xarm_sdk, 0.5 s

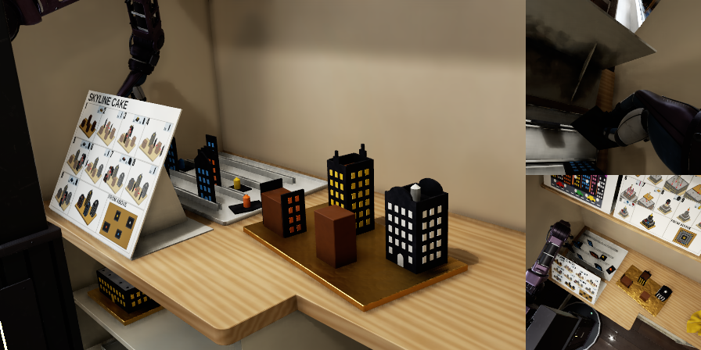R 209 -537 178, -12 -21 -97, 49 84 -24, 1, tips 13 32 104, 20 45 106, 5 45 106, -9 35 50, -18 34 45. Base. Camera -1115 246 486, 71 -64 -31, -69 -72 -8
arm.set_servo_cartesian([209.0, -537.1, 178.2, -166.1, 0.0, 149.4])
arm.set_gripper_position(8)
arm.move_thumb(12.9, 31.8, 103.9)
arm.move_index(19.8, 45.4, 105.6)
arm.move_middle(5.3, 44.9, 105.6)
arm.move_ring(-8.7, 34.5, 49.8)
arm.move_little(-18.4, 34.1, 45.2)
base.move(0.0, 0.0, 0.0)

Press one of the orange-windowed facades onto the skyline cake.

arm.set_servo_cartesian([209.1, -537.2, 221.6, -166.1, 0.0, 126.5])
arm.set_gripper_position(5)
arm.move_thumb(13.5, 37.2, 102.2)
arm.move_index(19.7, 43.3, 104.5)
arm.move_middle(4.9, 43.0, 104.3)
arm.move_ring(-8.8, 34.6, 49.7)
arm.move_little(-18.1, 34.1, 45.1)
base.move(-0.1, 0.2, 0.0)
